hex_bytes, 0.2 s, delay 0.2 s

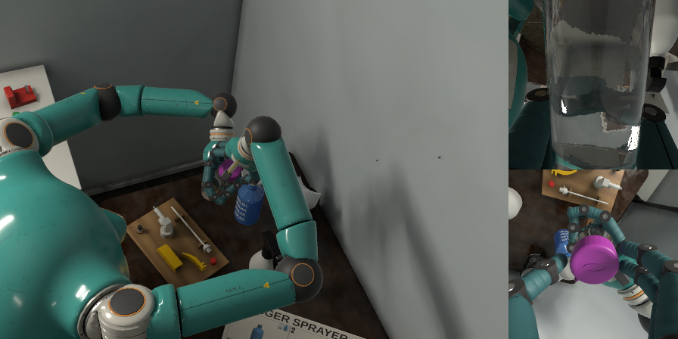R 88 1260 867, -21 95 24, -82 -31 48, 56, tips 0 -37 146, 12 36 147, -12 36 147. L 71 1368 849, 4 54 -84, 98 13 13, 0, tips 0 4 141, 12 0 143, -12 1 143. Base. Camera 2300, 9 82 57, 99 -11 0

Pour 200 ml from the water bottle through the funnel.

800800800800800800ACF8008278008007DB8018007DB801800800800800800800FFF800800800800800800800800800800800800
